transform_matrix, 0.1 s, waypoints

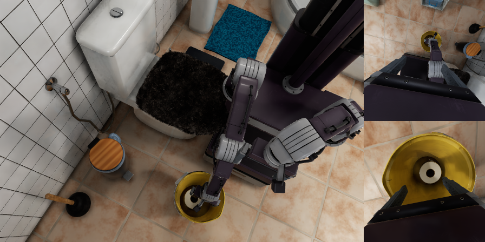R 457 -112 234, 0 0 -100, 0 -100 0, 110. L 403 -56 841, 0 0 -100, 0 -100 0, 110. Camera 661 -218 1566, -37 -12 -92, -44 89 6
right matrix: 1.000 0.002 0.004 0.457 0.002 -1.000 0.003 -0.112 0.004 -0.003 -1.000 0.234; gripper: 0.110
left matrix: 1.000 -0.001 -0.002 0.403 -0.001 -1.000 0.000 -0.056 -0.002 0.000 -1.000 0.841; gripper: 0.110

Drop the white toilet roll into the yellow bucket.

right matrix: 1.000 0.000 0.000 0.454 0.000 -1.000 0.001 -0.144 0.000 -0.001 -1.000 0.280
left matrix: 1.000 -0.001 -0.001 0.403 -0.001 -1.000 0.000 -0.057 -0.001 0.000 -1.000 0.841
